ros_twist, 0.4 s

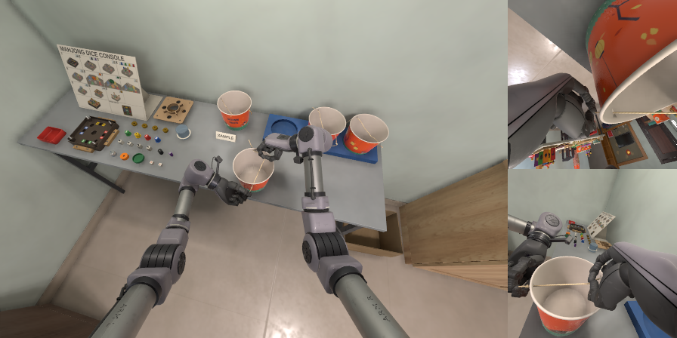R 611 -38 959, -13 40 -91, 59 77 25, 0, tips 13 42 108, 21 48 110, 5 45 62, -12 43 56, -28 40 51. L 478 9 904, -32 -93 17, 16 12 98, 0, tips 12 -44 108, 21 -47 109, 5 -45 63, -12 -43 56, -28 -40 51. Base. Head 0 62. Camera 224 0 1596, 47 0 -88, 0 -100 0

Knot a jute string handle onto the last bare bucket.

right_twist: {linear: {x: 0.000, y: 0.000, z: 0.000}, angular: {x: 0.00, y: 0.00, z: 0.00}}
right_gripper: {position: 0.000}
right_thumb: {thumb_x: 0.000, thumb_y: -0.003, thumb_z: 0.001}
right_index: {index_x: 0.003, index_y: 0.003, index_z: 0.000}
right_middle: {middle_x: 0.000, middle_y: 0.000, middle_z: 0.000}
right_ring: {ring_x: 0.000, ring_y: 0.000, ring_z: 0.000}
right_little: {little_x: 0.000, little_y: 0.000, little_z: 0.000}
left_twist: {linear: {x: 0.000, y: 0.000, z: 0.000}, angular: {x: 0.00, y: 0.00, z: 0.00}}
left_gripper: {position: 0.003}
left_thumb: {thumb_x: -0.006, thumb_y: 0.052, thumb_z: 0.014}
left_index: {index_x: 0.003, index_y: -0.054, index_z: 0.016}
left_middle: {middle_x: 0.000, middle_y: 0.002, middle_z: 0.025}
left_ring: {ring_x: 0.000, ring_y: 0.000, ring_z: 0.021}
left_little: {little_x: 0.002, little_y: 0.006, little_z: 0.019}
cmd_vel: {linear: {x: 0.000, y: 0.000}, angular: {z: 0.000}}
head: {pan: 0.00, tilt: 0.00}
